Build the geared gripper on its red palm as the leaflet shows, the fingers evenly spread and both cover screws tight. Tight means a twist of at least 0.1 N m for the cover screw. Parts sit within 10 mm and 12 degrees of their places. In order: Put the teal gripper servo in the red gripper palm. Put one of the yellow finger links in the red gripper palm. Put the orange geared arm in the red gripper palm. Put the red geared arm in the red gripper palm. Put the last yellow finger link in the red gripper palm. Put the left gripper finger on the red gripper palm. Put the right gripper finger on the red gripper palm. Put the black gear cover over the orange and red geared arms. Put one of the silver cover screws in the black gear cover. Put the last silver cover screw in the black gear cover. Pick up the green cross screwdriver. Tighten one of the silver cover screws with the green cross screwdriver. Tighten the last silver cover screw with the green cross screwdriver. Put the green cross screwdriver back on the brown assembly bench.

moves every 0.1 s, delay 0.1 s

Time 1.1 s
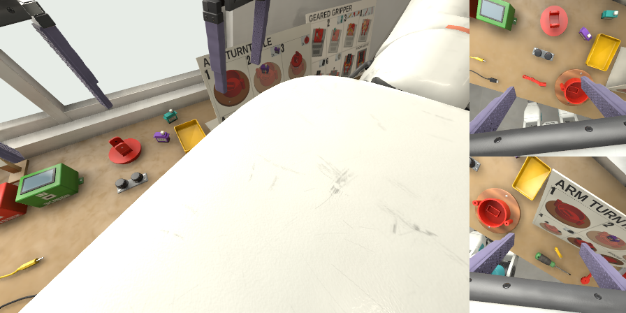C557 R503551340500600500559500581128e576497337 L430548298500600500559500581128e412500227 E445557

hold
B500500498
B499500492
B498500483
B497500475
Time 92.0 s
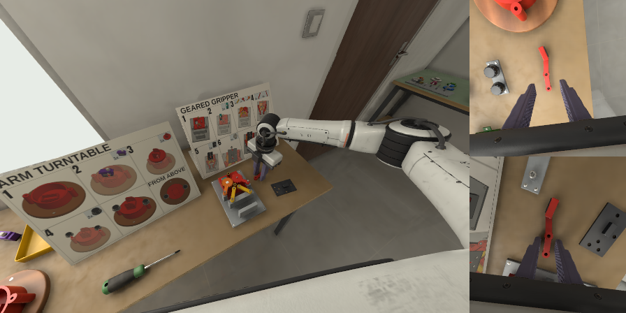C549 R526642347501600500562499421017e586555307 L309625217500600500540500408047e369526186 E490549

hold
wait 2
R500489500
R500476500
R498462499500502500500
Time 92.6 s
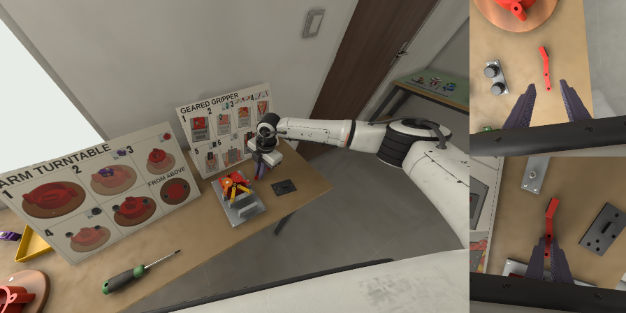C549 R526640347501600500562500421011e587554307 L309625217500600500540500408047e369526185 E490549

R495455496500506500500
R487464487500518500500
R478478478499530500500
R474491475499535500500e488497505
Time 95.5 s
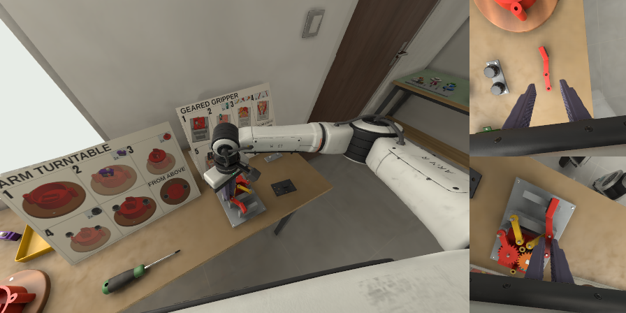C549 R494628318500600500426500433011e569556311 L309625217500600500540500408047e369526186 E490549

hold
R500502500
R500501500500500500514
R500500500500500500510
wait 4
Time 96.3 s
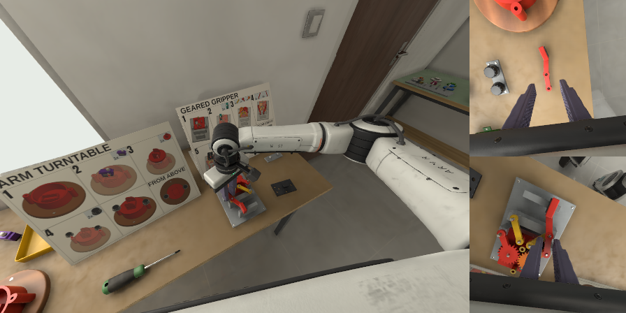C549 R494628318500600500426500433021e569555311 L309625217500600500540500408047e369526186 E490549

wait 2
L497512500500499500482
L494524500
L495530501
L497530500
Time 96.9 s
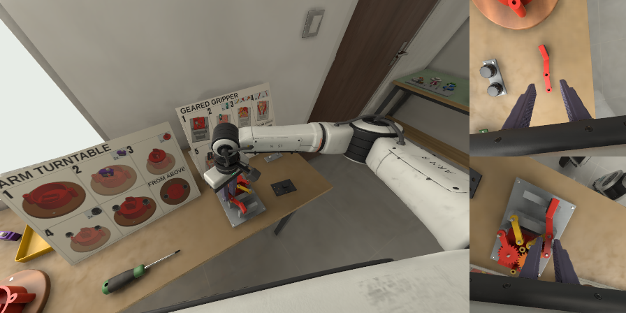C549 R494628318500600500426500433021e569556311 L307630217500600500541500409044e368528189 E490549

L499524500
L499516500
L500508500
L500502500
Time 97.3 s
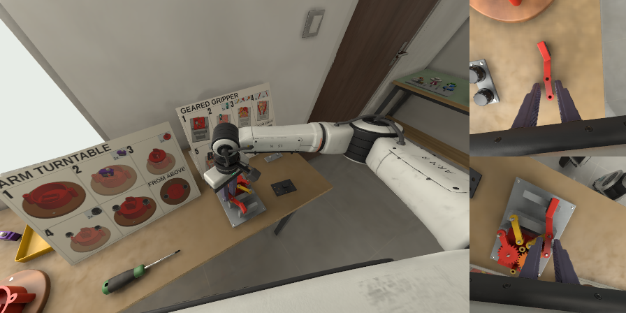C549 R494628318500600500426500433021e569556311 L307641217500600500541500409029e365532195 E490549

hold
L500500499500499500471
hold
hold
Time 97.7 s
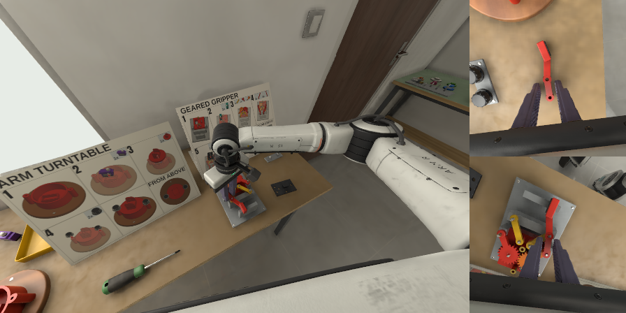C549 R494628318500600500426500433021e569556311 L307642217500600500541500409029e365533195 E490549

hold
hold
hold
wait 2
R500489500 L500489500
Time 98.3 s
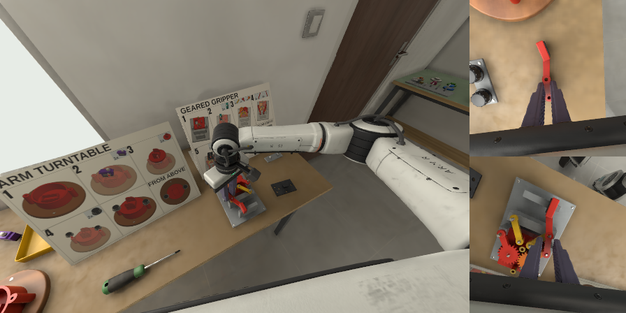C549 R494628318500600500426500433021e569556311 L307642217500600500542500409011e365533195 E490549

R503479500 L500476500
R518477503 L500462500e508489481
R534481506 L502454501500501500500e510486479
R546486509 L513454507500503499500e512483479
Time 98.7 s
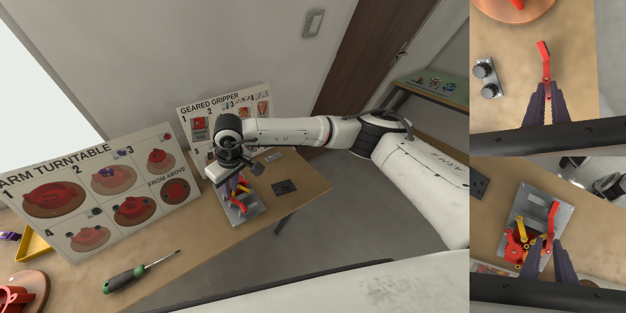C549 R498621318500600500426500433021e573552311 L307632217500600500541500409011e367529190 E490549

R553492509 L525461514500506499500e513483479
R555495509 L537478521500510500500e513484481
R555495510 L546493525500512499500e511487486
R555495510 L549501527500513499500e508492490
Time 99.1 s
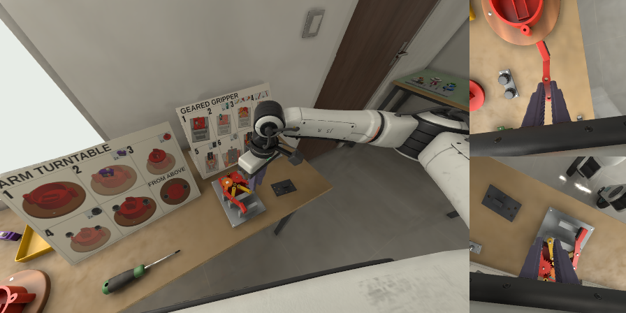C549 R520616322499600500426500433021e594548305 L317616223499600500533500405011e373521180 E490549

R555495510 L549502528500513499500
R555495510 L550502528500513499500
R554495510 L550502527500512499500
R552495509 L550502527500512499500e499500501
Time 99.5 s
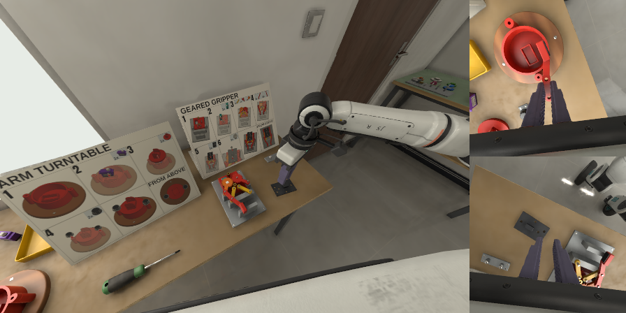C549 R545614326499600500426500432021e612545292 L339616235499600499513500401011e376518177 E490549

R547496508 L549501527501513499500
R536497506 L549501527501513499500
R524498504 L549502527500513499500
R512499503500500499500 L549502527500513499500
